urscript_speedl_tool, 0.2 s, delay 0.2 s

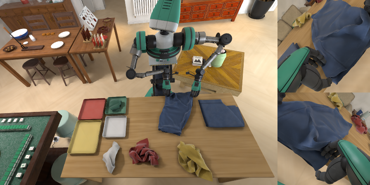R 190 1080 826, 0 100 0, 3 0 -100, 44, tips 15 17 124, 21 76 125, 4 76 126, -12 77 121, -28 79 109. L 416 1073 786, 0 100 0, 35 0 94, 43, tips 15 -18 124, 21 -76 125, 4 -77 125, -12 -77 121, -27 -78 109. Base. Camera 1108, -7 79 61, 100 9 0

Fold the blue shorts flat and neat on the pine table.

speedl(in_tool([-0.024, -0.003, -0.058, -0.01, 0.00, -0.18]), a=5) # right
rq_move(137) # right
set_thumb([0.000, 0.000, 0.000]) # right
set_index([0.000, 0.000, 0.000]) # right
set_middle([0.000, 0.000, 0.000]) # right
set_ring([0.000, 0.000, 0.000]) # right
set_little([0.000, 0.000, 0.000]) # right
speedl(in_tool([-0.001, 0.002, -0.054, 0.00, 0.00, 0.00]), a=5) # left
rq_move(134) # left
set_thumb([0.000, 0.000, 0.000]) # left
set_index([0.000, 0.000, 0.000]) # left
set_middle([0.000, 0.000, 0.000]) # left
set_ring([0.000, 0.000, 0.000]) # left
set_little([0.000, 0.000, 0.000]) # left
set_base([0.000, 0.000, 0.00])
